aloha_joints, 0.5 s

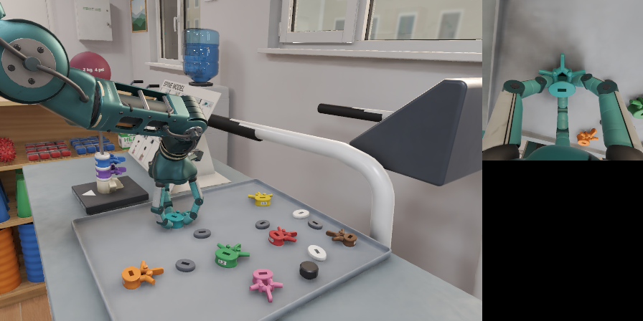R joints -12 33 44 41 -70 92, 533 167 883, 0 0 -100, -4 -100 0, 33, tips 0 -27 153, 22 13 153, -19 11 153. Torso joints 844. Base. Camera 272 -439 1231, 55 77 -31, 82 -57 4
[-0.211, 0.571, 0.760, 0.722, -1.224, 1.605, 0.23, 0.000, -0.027, 0.153, 0.022, 0.013, 0.153, -0.019, 0.011, 0.153, 0.844, 0.000, 0.000, 0.000]

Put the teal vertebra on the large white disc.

[-0.217, 0.515, 1.009, 0.686, -1.365, 1.743, 0.13, 0.000, -0.021, 0.151, 0.015, 0.008, 0.150, -0.013, 0.007, 0.150, 0.844, 0.000, 0.000, 0.000]
